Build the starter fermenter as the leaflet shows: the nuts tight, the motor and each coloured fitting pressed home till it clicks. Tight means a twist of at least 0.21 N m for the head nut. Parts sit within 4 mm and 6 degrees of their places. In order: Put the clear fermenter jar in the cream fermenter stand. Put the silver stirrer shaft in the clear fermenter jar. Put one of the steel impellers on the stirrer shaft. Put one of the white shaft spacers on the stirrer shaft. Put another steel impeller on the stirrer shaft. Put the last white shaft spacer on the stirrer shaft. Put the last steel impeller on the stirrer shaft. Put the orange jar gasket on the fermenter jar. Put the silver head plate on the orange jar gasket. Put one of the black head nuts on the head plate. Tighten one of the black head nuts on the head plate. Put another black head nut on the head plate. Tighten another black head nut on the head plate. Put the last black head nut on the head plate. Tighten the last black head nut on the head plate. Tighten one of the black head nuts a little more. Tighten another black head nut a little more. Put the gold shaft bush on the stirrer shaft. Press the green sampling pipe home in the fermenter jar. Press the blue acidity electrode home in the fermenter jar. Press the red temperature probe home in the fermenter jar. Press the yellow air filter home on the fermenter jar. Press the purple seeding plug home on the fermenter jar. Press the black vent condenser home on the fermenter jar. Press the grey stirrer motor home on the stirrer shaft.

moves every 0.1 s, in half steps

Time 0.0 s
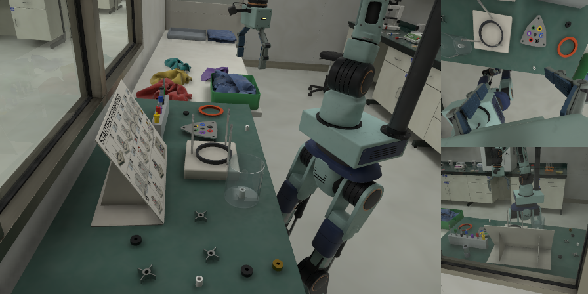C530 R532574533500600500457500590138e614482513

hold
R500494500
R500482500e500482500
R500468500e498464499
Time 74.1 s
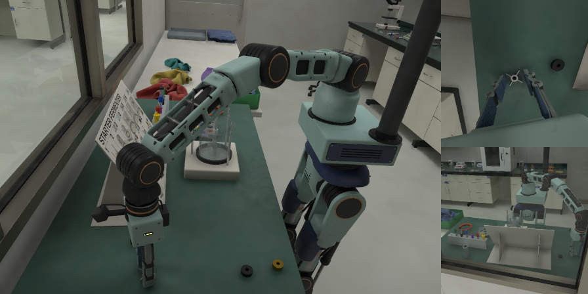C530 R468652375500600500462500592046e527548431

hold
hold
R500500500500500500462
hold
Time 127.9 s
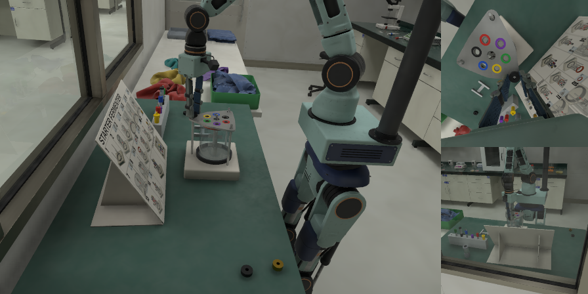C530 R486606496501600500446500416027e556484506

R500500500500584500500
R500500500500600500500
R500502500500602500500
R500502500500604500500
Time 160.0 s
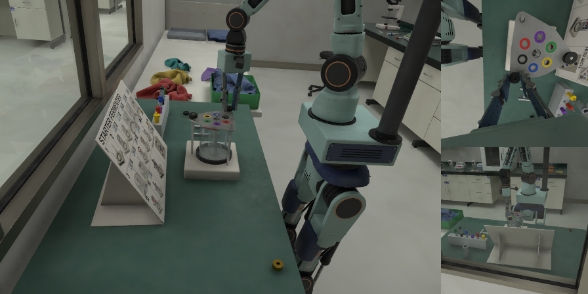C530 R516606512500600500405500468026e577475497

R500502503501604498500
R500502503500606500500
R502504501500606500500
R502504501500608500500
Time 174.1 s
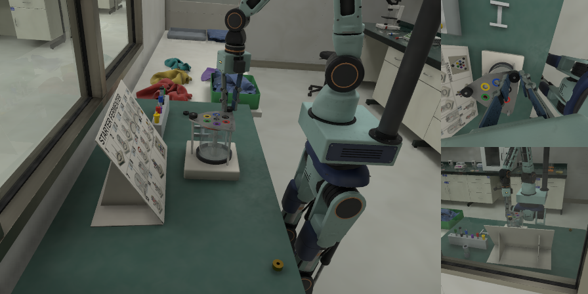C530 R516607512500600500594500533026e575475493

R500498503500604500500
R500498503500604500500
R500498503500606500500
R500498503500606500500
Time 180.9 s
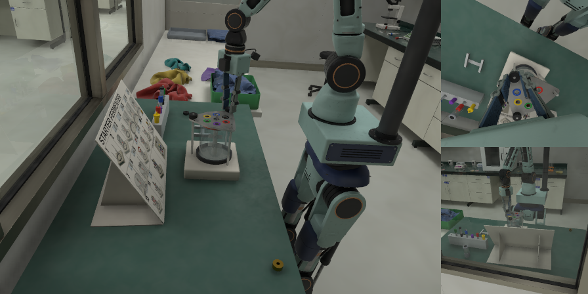C530 R516607513500600500558500418026e575475492

R502500501501598498500
R502500501501562498500
R502500501500524500500
hold
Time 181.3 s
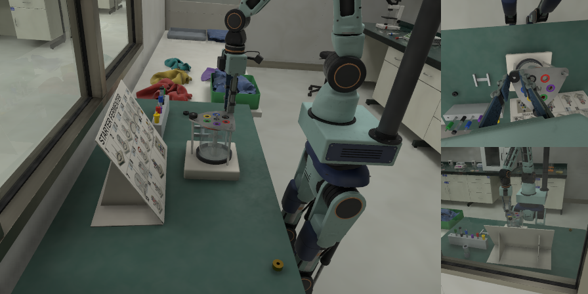C530 R515607513500600500523500403026e575475491

hold
R502500501500498500514
R504500501500490500511
R503500500500454500500
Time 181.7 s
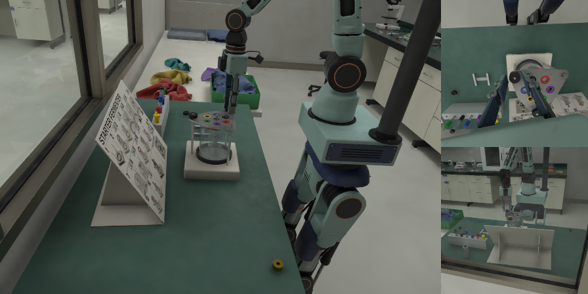C530 R516607513500600500530500405037e575475492

R500500500500416500500
R499500502501398498500
R499500502501394498500
R497502500500394500500
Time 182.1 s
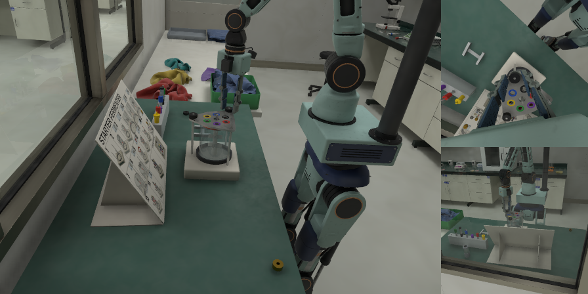C530 R516607513500600501588500452037e575475492

R497502500500394500500
R500500500500396500500
R500500500498398499500
R501500498498396499500
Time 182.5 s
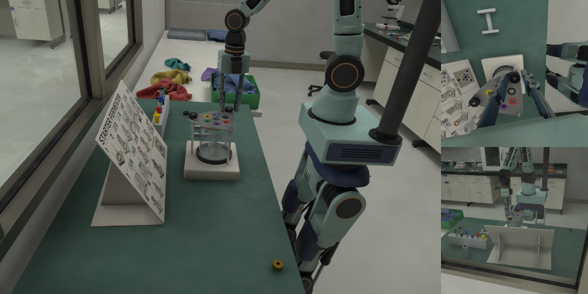C530 R516607513500600500596500527037e575475493

R500500500500396500500
R501500498500394500500
R501500498500396500500
R502500501500396500500
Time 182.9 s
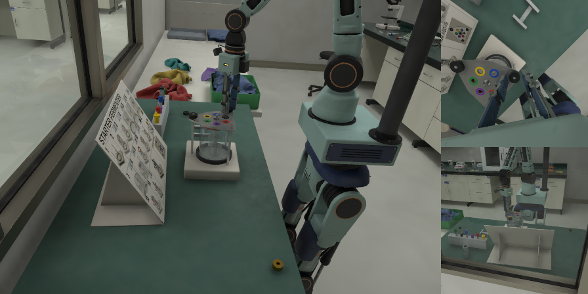C530 R516607513500600500547500588037e575475494

R500500503500396500500
R500500500500396500500
R498500499500394500500
R500500500500396500500
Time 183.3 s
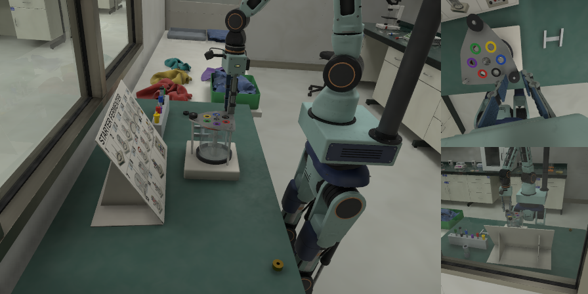C530 R516607513500600500471500596037e576475495

R500500500500394500500
R500500500500396500500
R500500500500396500500
R500500500500396500500
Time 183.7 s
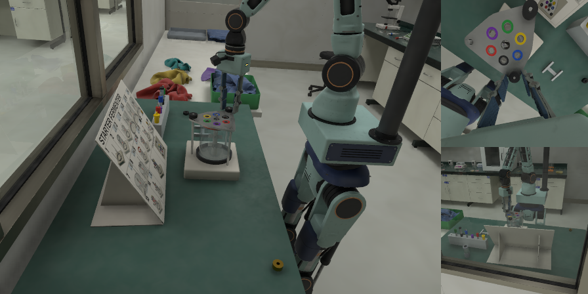C530 R516607513500600500411500546037e576475496

R500500500500396500500
R500500500500396500500
R501500498500394500500
R503500500500394500500e505500513
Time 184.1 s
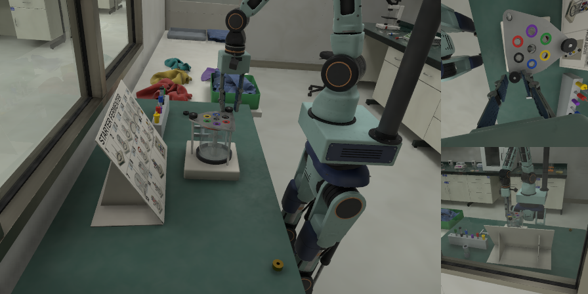C530 R516607513500600500405500469037e576475497

R502500501500402500500
R500500503500434500500
R497500500500468500462
hold
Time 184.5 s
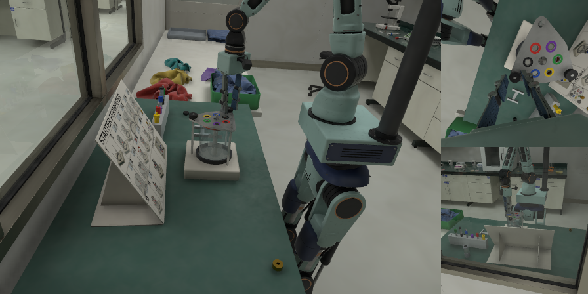C530 R516607513500600500426500433033e577475500

R500500500500510500500
R500500500500550500500
R500500503500586500500
R500500503500600500500
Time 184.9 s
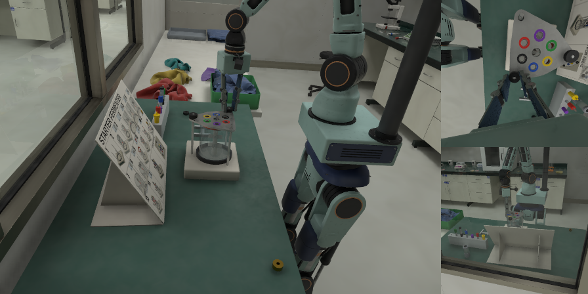C530 R516607513500600500404500471026e576475499

R499500502500606500500
R500500500500604500500
R500500500500604500500
R500500500500604500500
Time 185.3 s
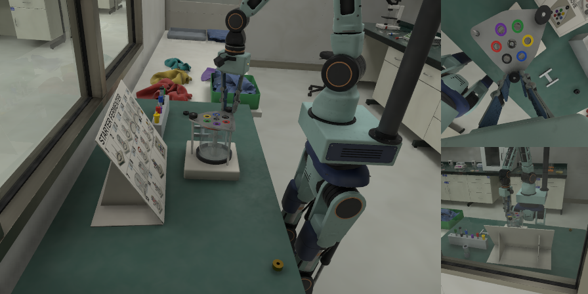C530 R516607513500600499412500547026e576475497

R500500500500604500500
R500500500500604500500
R500500500500604500500
R500500500500604500500
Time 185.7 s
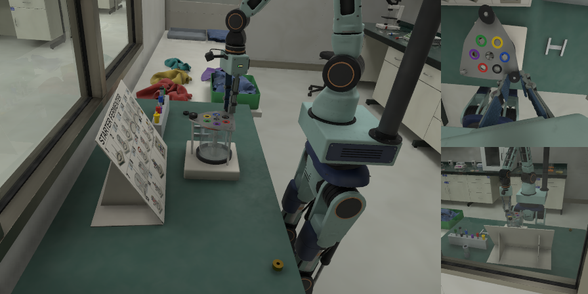C530 R516607513500600499471500596026e576475496

R501500498500604500500
R500500497500602500500
R498500499500602500500
R498500499500604500500
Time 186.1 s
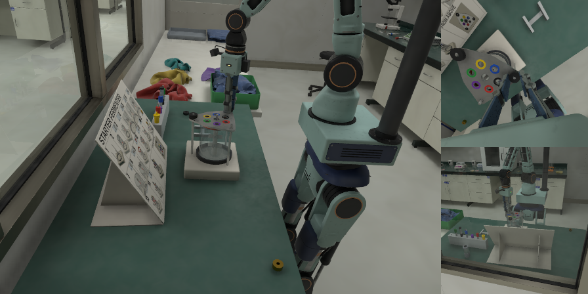C530 R516607513499600500547500588026e575475495

R500500500500606500500
R500500500500606500500
R500500500500604500500
R499500502500604500500
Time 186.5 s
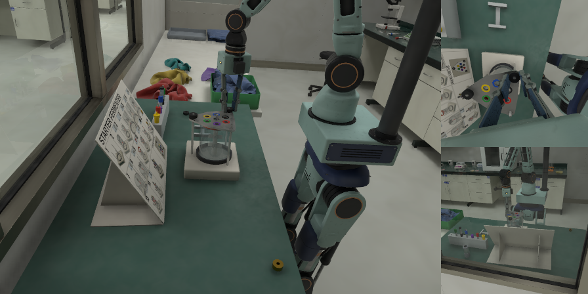C530 R516607512499600500596501529026e575475493

R499500502498604499500
R500500503498604499500
R502500501500596500500
R502500501501560498500
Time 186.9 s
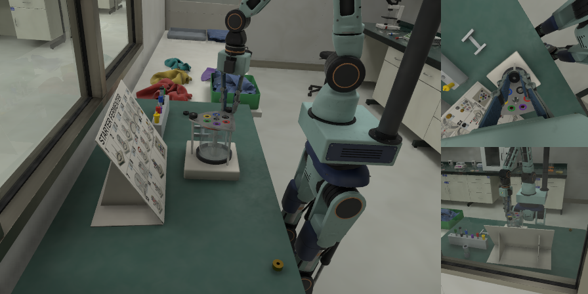C530 R516608512500600500591500458026e575475492

R502500501501522498500
hold
hold
R502500501500500500515
